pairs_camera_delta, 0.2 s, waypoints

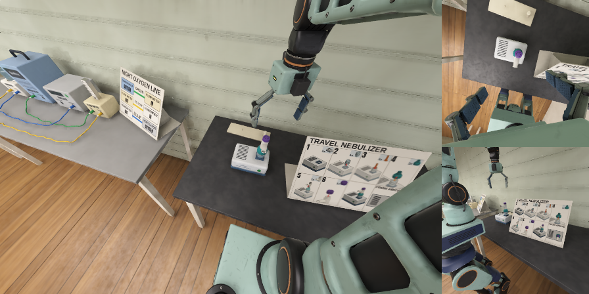R 178 -83 504, 0 61 79, 98 -17 13, 138. Base. Camera 708, 0 -62 -79

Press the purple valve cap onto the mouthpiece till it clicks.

done
